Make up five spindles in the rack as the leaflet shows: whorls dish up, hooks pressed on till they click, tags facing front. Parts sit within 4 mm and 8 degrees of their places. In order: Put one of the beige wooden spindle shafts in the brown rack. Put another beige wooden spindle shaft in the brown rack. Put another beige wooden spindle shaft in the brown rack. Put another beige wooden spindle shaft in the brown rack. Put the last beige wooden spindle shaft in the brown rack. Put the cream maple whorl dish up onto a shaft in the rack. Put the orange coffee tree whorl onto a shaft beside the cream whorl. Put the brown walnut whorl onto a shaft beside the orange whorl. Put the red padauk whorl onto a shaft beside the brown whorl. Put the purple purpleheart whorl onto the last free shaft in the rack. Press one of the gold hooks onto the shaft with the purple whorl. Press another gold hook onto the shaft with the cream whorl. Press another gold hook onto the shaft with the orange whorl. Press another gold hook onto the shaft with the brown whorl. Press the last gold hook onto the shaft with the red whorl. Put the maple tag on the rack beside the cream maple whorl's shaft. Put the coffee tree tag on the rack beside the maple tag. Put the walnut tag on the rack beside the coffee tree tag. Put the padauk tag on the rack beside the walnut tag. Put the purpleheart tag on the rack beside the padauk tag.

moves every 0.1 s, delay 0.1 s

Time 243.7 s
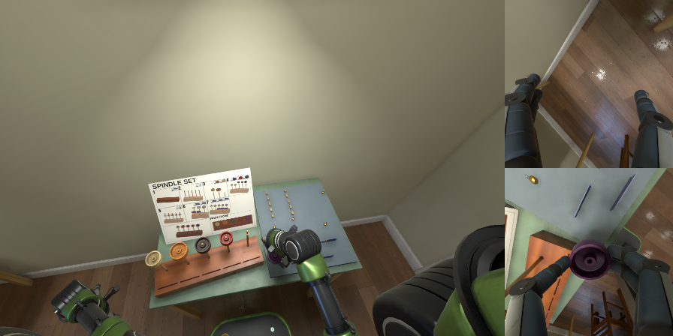C548 R519687314500600501571501430050t500467645i512533646m488534646e562651222 L350741285467591526566541438126t500575645i512426647m488426647e429656243 E491549

R475454501500486500500
R472457502499486500500
R468460504499486500500
R464469508499487500500
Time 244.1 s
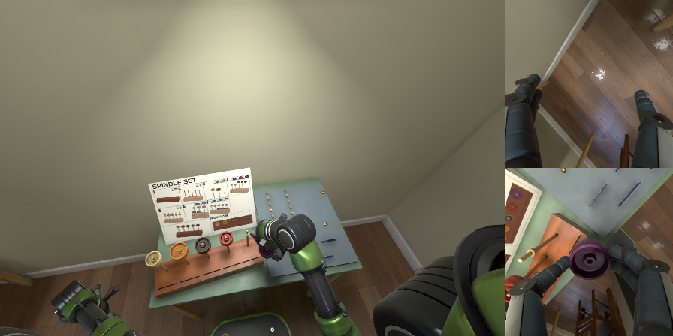C548 R510672315500600501582501443050t500467645i512533646m488534646e560654233 L349741285467591526566541438126t500575645i512426647m488426647e429656243 E491549

R461478512500487500500
R462489516500488500500
R466496518500489501500
R475500516500492501500
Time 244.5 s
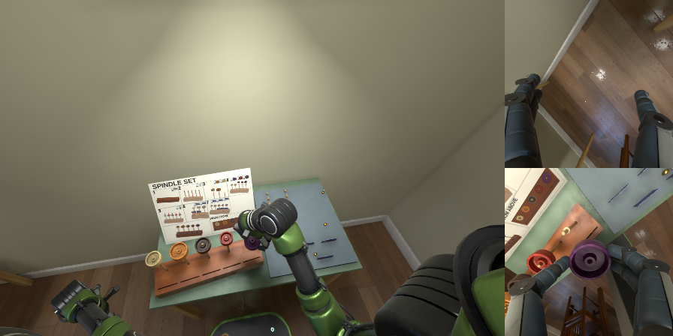C548 R497665319501600501590500456050t500467645i512533646m488534646e553657249 L350741285467591526566541438126t500575645i512426647m488426647e429656243 E491549

R484501511500495501500
R492501505500497500500
R498500501
hold
